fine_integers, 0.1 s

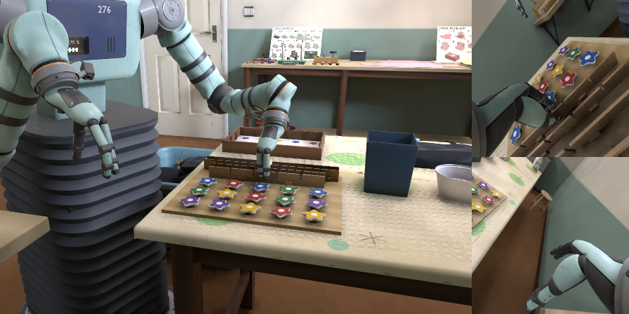R 420 -197 170, 0 0 -100, 100 0 0, 81, tips 13 -10 103, 18 89 104, 3 89 105. L 449 215 33, 0 0 -100, -42 91 1, 0, tips 13 -34 104, 19 -44 105, 4 -45 105. Base. Camera 936 -476 364, -61 73 -32, 77 64 0
42000,-19689,17012,-22220,-22199,32,8060,1263,-1027,10332,1783,8899,10428,339,8947,10526,44864,21533,3270,6745,-30646,-74,0,1322,-3375,10410,1938,-4387,10547,375,-4455,10523,0,0,0

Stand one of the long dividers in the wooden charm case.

41990,-19699,17017,-22224,-22202,18,8060,1259,-1023,10334,1785,8896,10429,337,8945,10527,44849,21540,3397,6742,-30648,-76,0,1488,-5076,9696,1700,-3278,10064,384,-3917,10266,13,7,0
